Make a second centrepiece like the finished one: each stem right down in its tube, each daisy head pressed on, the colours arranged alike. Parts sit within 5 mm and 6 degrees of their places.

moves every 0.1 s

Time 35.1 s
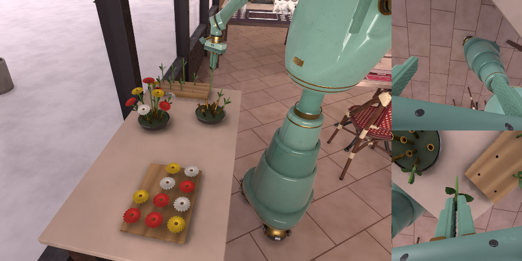C539 R523636544493599492430501571005e569558606 L593544374500600500470500595110e665477379

R513489451495509503500
R512490454494509503500
R511491456495508503500
R511494459496507502500e488513482
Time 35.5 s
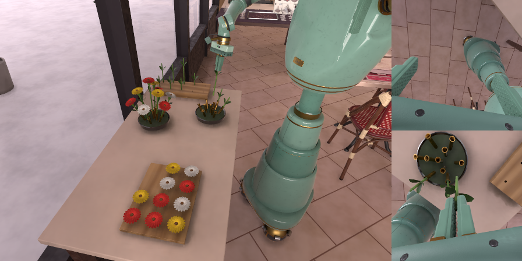C539 R528632525487598486439503579005e565564600 L593544374500600500470500595110e665477379

R508502469
R505507480
R502507492499500500500
hold
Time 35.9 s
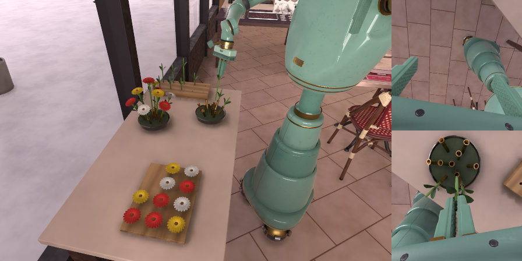C539 R530634518486598485441504581005e562568595 L593544374500600500470500595110e665477379

hold
R500499500
hold
hold
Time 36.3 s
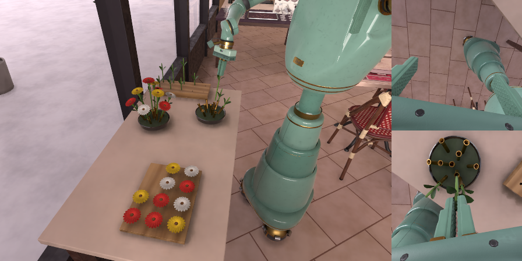C539 R530634518486598485441504581005e562568595 L593544374499600500470500595110e665477379

R499504499
R497509499
R497513498
R498515497
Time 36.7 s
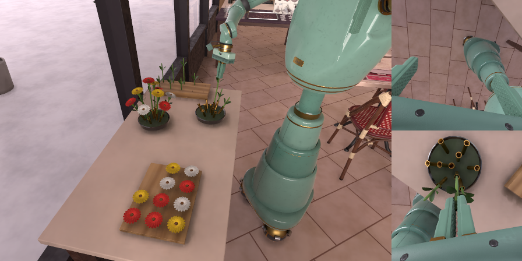C539 R529638517487598485441505581005e562570594 L593544374499600500470500595110e665477379

R498519497
R498522497500500501500
R497519498
R498515498
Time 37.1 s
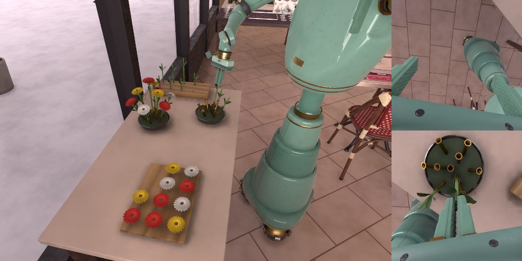C539 R528646516486598484441504581005e563574591 L593544374499600500470500595110e665477379

R499509498
R500505499500501500517
hold
R500501500500500500500
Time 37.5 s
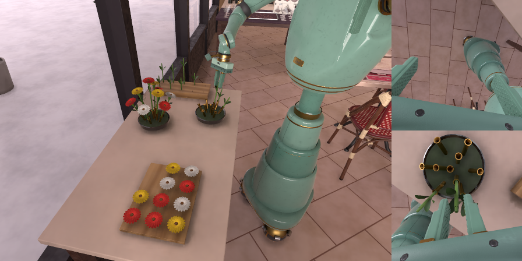C539 R527648516486598485441504581022e563575590 L593544374499600500470500595110e665477379

hold
R500499500
R500494501
R501489502
R502484502
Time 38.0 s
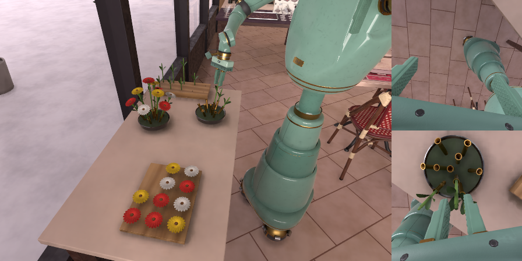C539 R528646516486598485441504581022e563574590 L593544374499600500470500595110e665477379

R503482502
R502487502
hold
hold
hold
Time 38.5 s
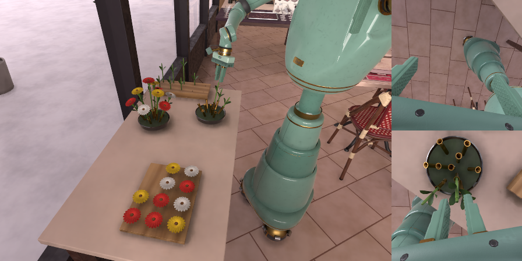C539 R528641517486598485441504581022e562572592 L593544374499600500470500595110e665477379

R501493501504500497500
R502486502507500495500
R502482500506500495500
R501484499504500496500
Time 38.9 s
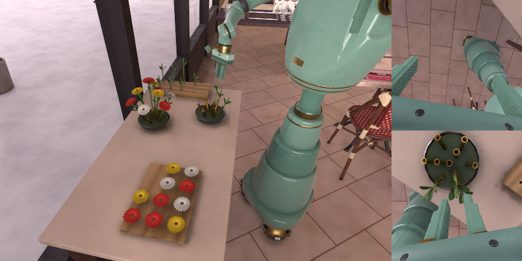C539 R529637517491599491442502581022e559570590 L593544374499600500470500595110e665477379

R500489499
R500496500501500499500
hold
hold
hold
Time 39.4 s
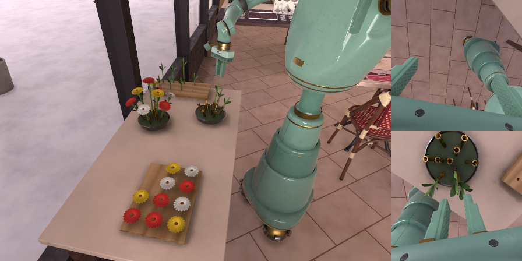C539 R529634517493600493442502581022e558569589 L593544374499600500470500595110e665477379

B503498502
B507495505
B512492509
B518489512
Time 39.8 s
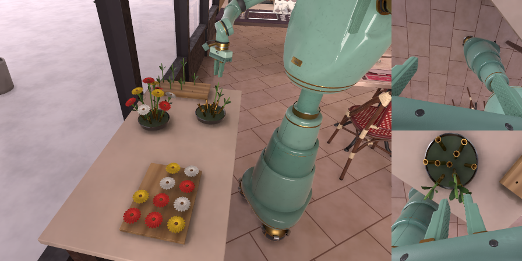C539 R526634516493600493441501580022e554569589 L592544374499600500468500595110e663477380

B523486516
B526484518
B528482520
B530481521
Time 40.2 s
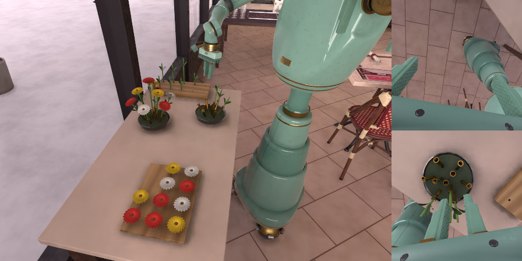C539 R512634513494600493437502577022e537569587 L585544375499600500464500593110e657477384

B532480522
B533480522
B531481522
B529482521
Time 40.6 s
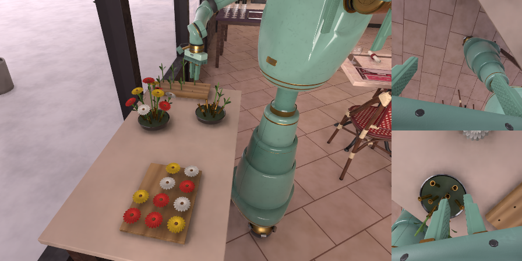C539 R495634508494600492432502573022e516569584 L577544375500600500458500591110e649477389

B526483519
B523485516
B519488512
B514491509
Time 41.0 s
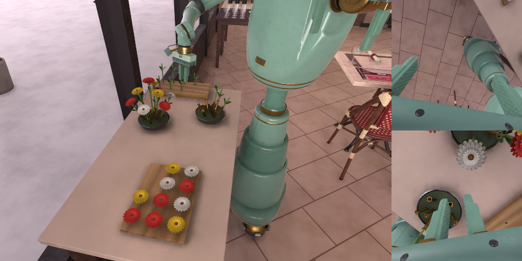C539 R484634505495600492428502570022e500569581 L572544376500600500453500588110e642477392

B508495506
hold
hold
hold
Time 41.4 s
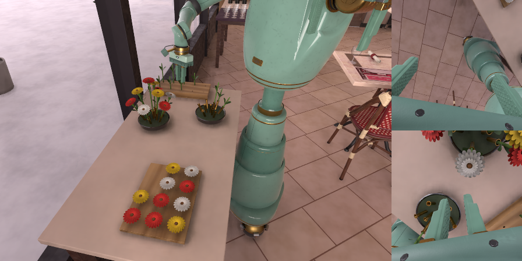C539 R481634503494600492428502569022e497569580 L571544375500600500452500588110e641477393

hold
hold
hold
hold
